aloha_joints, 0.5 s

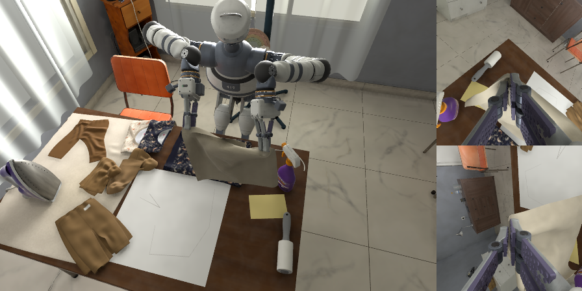R joints 159 15 69 80 -88 -57 -20, 589 -18 376, 80 17 -58, -60 9 -80, 2. L joints 147 36 84 81 -103 -86 -93, 593 242 350, 68 19 -70, 57 -75 34, 3. Torso joints 381. Camera 1167 271 1064, -59 -19 -78, -27 96 -3
[2.571, 0.621, 1.472, 1.407, -1.799, -1.505, -1.621, 0.02, 2.783, 0.263, 1.199, 1.395, -1.533, -1.003, -0.357, 0.02, 0.381]

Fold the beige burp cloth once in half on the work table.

[2.548, 0.612, 1.457, 1.387, -1.811, -1.475, -1.623, 0.00, 2.760, 0.253, 1.188, 1.364, -1.540, -0.983, -0.373, 0.00, 0.381]
